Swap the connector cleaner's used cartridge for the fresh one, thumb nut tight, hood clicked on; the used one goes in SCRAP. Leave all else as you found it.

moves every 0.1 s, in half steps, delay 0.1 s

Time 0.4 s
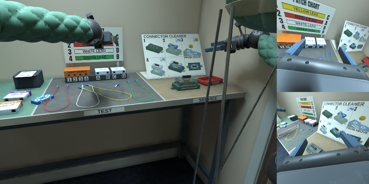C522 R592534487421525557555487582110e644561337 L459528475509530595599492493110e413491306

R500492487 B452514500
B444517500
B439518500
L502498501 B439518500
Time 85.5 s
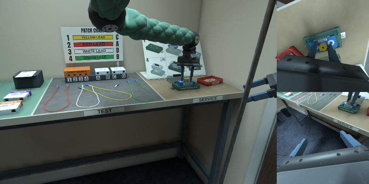C522 R599565404426551545548492588110e651555255 L567578483501600500401501516035e475495401

L499498496500386500500e517534484
L498496499500394500500
L501498498500416500500
L501498498500442500500
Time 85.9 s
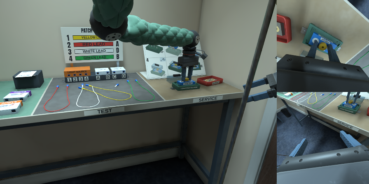C522 R599566404426551545548492588110e651555255 L567578483500600500419500442035e476502397

L501496498500470500500
hold
hold
L499498498500502500465
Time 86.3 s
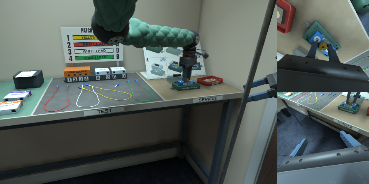C522 R599566404426551545548492588110e651555255 L567578483500600500431500427035e477505395

hold
hold
hold
L499496498502508501500e504492507
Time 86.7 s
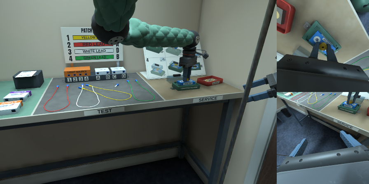C522 R599566404426551545548492588110e651555255 L567578483500600500431500428024e477505396

L499496498502530501500e503486511
L499496498500558500500
L499496498500588500500
L499496498501604498500e497468522
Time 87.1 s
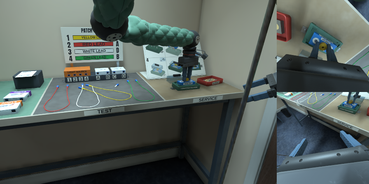C522 R599566404426551545548492588110e651555255 L567578483500600500413500451024e476502397

L499496498500614500500
L499496498500616500500
L499496498500614500500e502470520
L499496498500616500500
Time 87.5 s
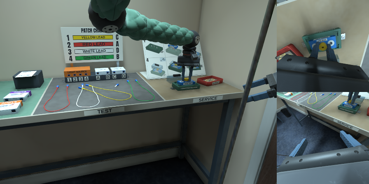C522 R599566404426551545548492588110e651555255 L567578483500600500404500530024e475496401

L499496498500616500500
L499496498500616500500e507472519
L499498498500618500500
L501498498500618500500
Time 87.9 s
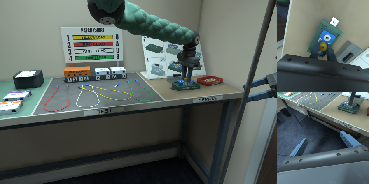C522 R599566404426551545548492588110e651555255 L567578483500600500448500586024e474490404

L499498498500614500500e510476516
L499498496500616500500
L499498496500616500500
L499498496500616500500e514478517
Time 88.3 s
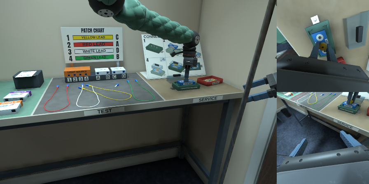C522 R599566404426551545548492588110e651555255 L567578483500600500540500592024e474484407

L499498496500614500500
L499498496500616500500
L499498496499616502500
L499498496500614500500e513482512
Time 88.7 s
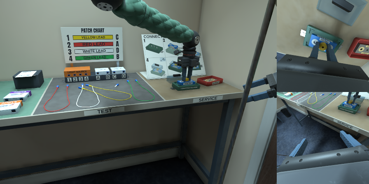C522 R599566404426551545548492588110e651555255 L567578483500600500595500532024e474479409

L499498496500616500500
L499498496500608500500
L499498496499586502500
L499498498499560502500
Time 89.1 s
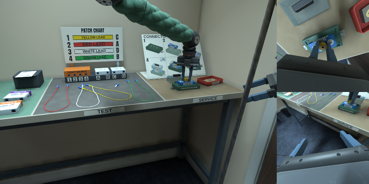C522 R599566404426551545548492588110e651555255 L567578483500600501589500455024e474475411

L499496498500528500500
hold
hold
L499496498500498500511
hold
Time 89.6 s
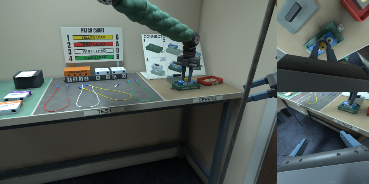C522 R599566404426551545548492588110e651555255 L567578483500600500579500439024e474474411

L499496496500500500500
hold
L501498498500498500500
L500498500500480500500e513502504
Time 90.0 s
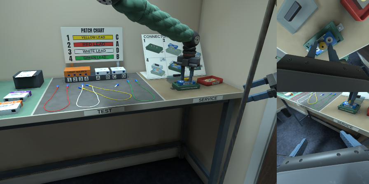C522 R599565404426551545548492588110e651555255 L567578483500600500579500439035e474474411

L498498499500458500500
L498496499500428500500
L499496496500402500500
L499496498500388500500e508522494
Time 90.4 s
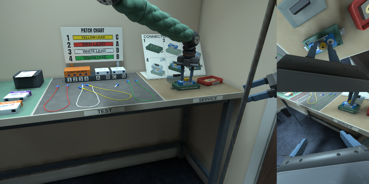C522 R599566404426551545548492588110e651555255 L567578483500600500593500464035e474475411

L499496498500386500500
L499498498500386500500
L499498498500386500500e511524493
L499498498500384500500
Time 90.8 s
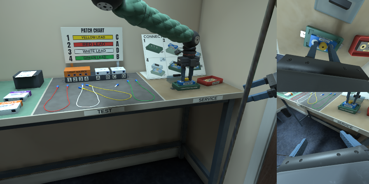C522 R599566404426551545548492588110e651555255 L567578483500600500590500544035e474479409

L501498498500386500500
L499498496500386500500e511526493
L499496498499386502500
L501496498500386500500
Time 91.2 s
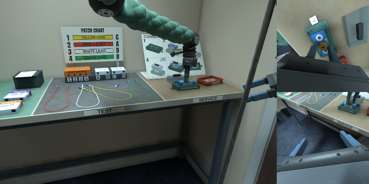C522 R599566404426551545548492588110e651555255 L567578483500600500527500596035e473484407

L501498498500386500500
L499498498500386500500e512528489
L499498498500386500500
L499498498500382500500
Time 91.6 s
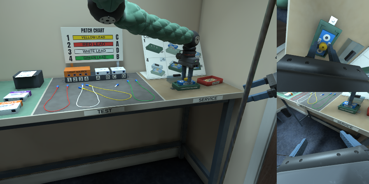C522 R599566404426551545548492588110e651555255 L567578483500600499447501585035e474490404

L499498496500382500500e514532488
L501496498500386500500
L500496500502384501500
L499498498500384500500e517532486
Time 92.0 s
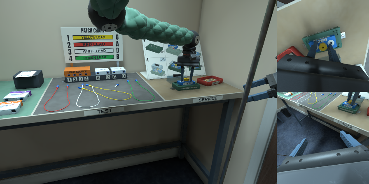C522 R599566404426551545548492588110e651555255 L567578483501600500401501517035e474496401

L499498498500386500500
L499496498500404500500
L501498496500428500500
L501496498502460501500
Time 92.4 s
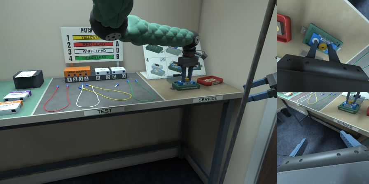C522 R599566404426551545548492588110e651555255 L567578483501600500415500447035e476503397

hold
L498496499500498500500
L498498499500500500465
hold
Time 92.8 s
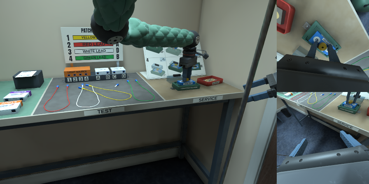C522 R599566404426551545548492588110e651555255 L567578483500600500431500428035e477504396

hold
hold
L499496496500502500500
L499496496500518500500e505488510
L499496496500542500500
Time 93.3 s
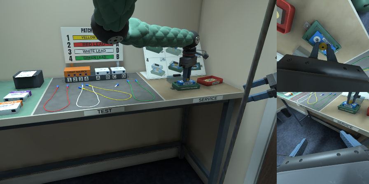C522 R599566404426551545548492588110e651555255 L567578483500600500431500428024e477504396

L499496496500574500500
L499496496500598500500
L499496496500612500500e501466523
L499496496500616500500
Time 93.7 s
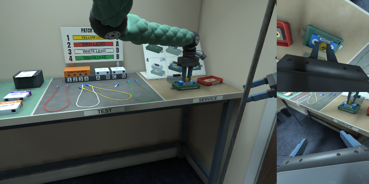C522 R599566404426551545548492588110e651555255 L567578483500600500405500468024e476500398

L499496496500616500500
L499496496500616500500e504470520
L499496496500614500500
L499496496500614500500
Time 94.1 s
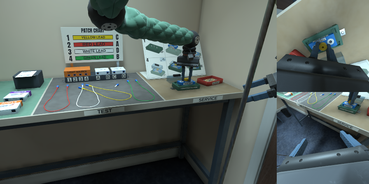C522 R599566404426551545548492588110e651555255 L567578483500600500413500550024e474493402

L499496496499616502500e509472519
L499496498499616502500
L499496498500618500500
L499496498500616500500e510474516
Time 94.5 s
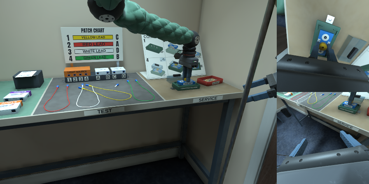C522 R599566404426551545548492588110e651555255 L567578483500600500479500598024e474487405

L499496498500614500500
L499496498500614500500
L499496498500614500500e509480511
L499496498500614500500
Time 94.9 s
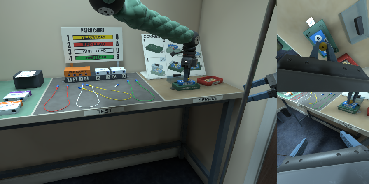C522 R599566404426551545548492588110e651555255 L567578483500600499559501581024e474482408

L499496498500614500500
L499496498500616500500e513482512
L499496498500614500500
L499496498500614500500
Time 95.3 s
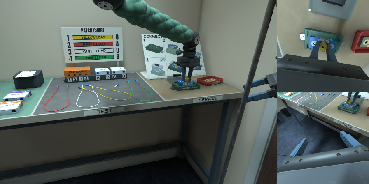C522 R599566404426551545548492588110e651555255 L567578483500600500598500522024e474477410

L499496498500598500500e510488507
L499496498500572500500
L499496498500542500500
hold
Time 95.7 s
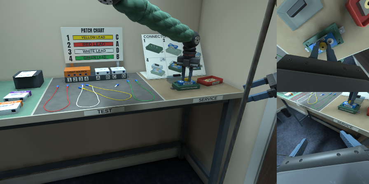C522 R599566404426551545548492588110e651555255 L567578483500600500583500445024e475474412

hold
L499496498500500500511
hold
hold
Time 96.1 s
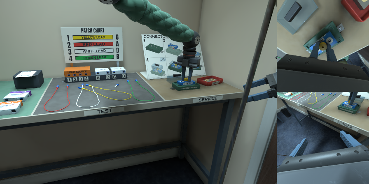C522 R599566404426551545548492588110e651555255 L567578483499600500579501439024e475474412

hold
L501498498501498498500
L501498498501482498500
L499498498500458500500
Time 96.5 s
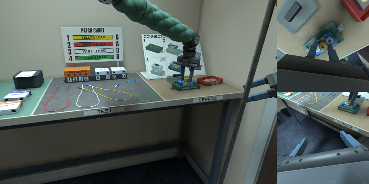C522 R599566404426551545548492588110e651555255 L567578483500600500580500440035e474474412

L499496498500426500500e511512499
L499496498500402500500
L499496498500388500500
L499498498500386500500e510524495
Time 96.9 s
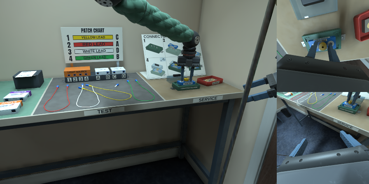C522 R599566404426551545548492588110e651555255 L567578483500600500600500494035e474476411

L499498498500384500500
L500496500500384500500
L499498496500386500500e509526492
L499498496500386500500
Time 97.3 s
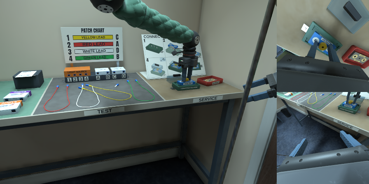C522 R599566404426551545548492588110e651555255 L567578483500600500571500570035e474480409

L499496498500386500500
L499496498500386500500e511524491
L499498498500384500500
L501496498500384500500
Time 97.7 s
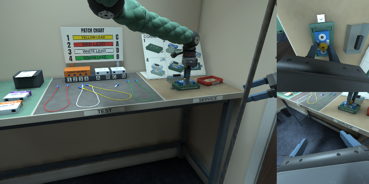C522 R599565404426551545548492588110e651555255 L567578483500600500496500600035e473485406

L499500498500384500500e513530491
L501498498500386500500
L499496498500384500500
L499498496500386500500e514530488
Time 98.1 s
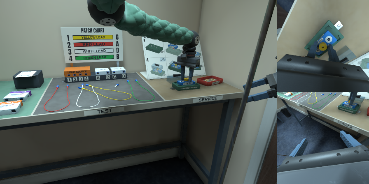C522 R599566404426551545548492588110e651555255 L567578483500600500423501564035e474491404

L498496499500384500500
L501498498500386500500
L501498498500386500500e517532486
L499498498500386500500
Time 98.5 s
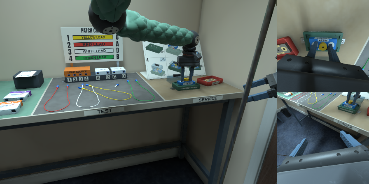C522 R599566404426551545548492588110e651555255 L567578483501600500401500485035e475497400

L498496499502404501500
L499498496500428500500
L501496498500458500500
L501498498500484500500
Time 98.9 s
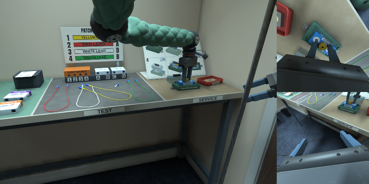C522 R599566404426551545548492588110e651555255 L567578483501600500429500430035e476503396

hold
L499496498502500501465
hold
hold
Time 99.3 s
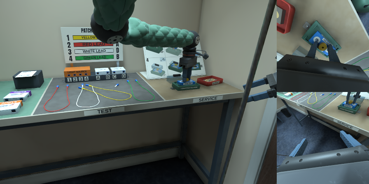C522 R599566404426551545548492588110e651555255 L567578483500600500431500427035e477504396

hold
L499496498500502500500
L499496498500520500500e507488511
L499496498500544500500
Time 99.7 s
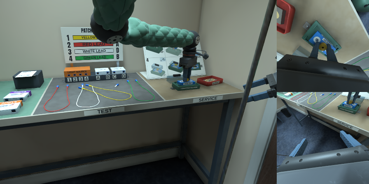C522 R599566404426551545548492588110e651555255 L567578483500600500430501429024e476504396

L499498498500572500500
L499498498500598500500
L499498498500610500500e501466523
L499498498500614500500
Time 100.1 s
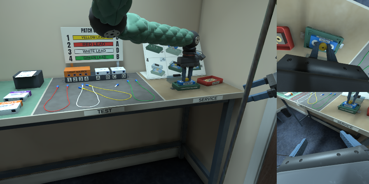C522 R599566404426551545548492588110e651555255 L567578483501600500402501478024e475500398

L499498498500616500500
L499498498499614502500e506470521
L499498498500616500500
L501498498500614500500
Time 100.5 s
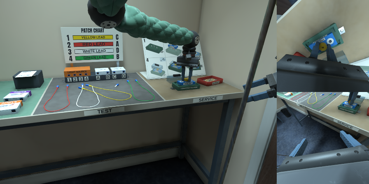C522 R599566404426551545548492588110e651555255 L567578483500600500419501559024e474493402

L501498498500614500500e509474517
L501498498500614500500
L501498498500618500500
L501498498502614501500e510476514
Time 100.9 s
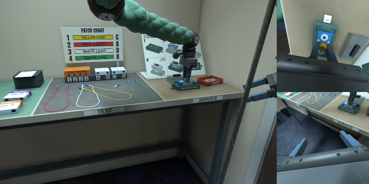C522 R599566404426551545548492588110e651555255 L567578483500600499489501599024e474487406

L501498496502614501500
L501498496500614500500
L501498496500616500500e509482511
L501498496500616500500
